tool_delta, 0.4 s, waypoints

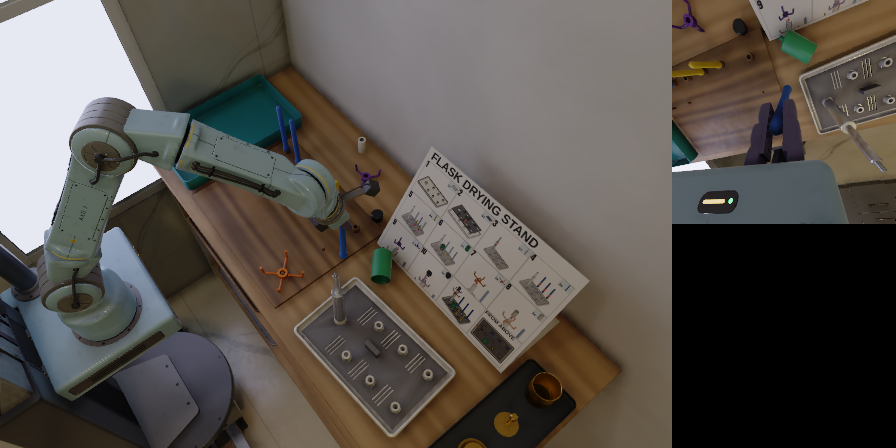R -26 907 578, 32 93 20, 51 1 -86, 11. Base. Camera 1145, -4 84 54, 100 5 0

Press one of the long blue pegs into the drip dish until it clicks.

R502652517492501518489 B500500500
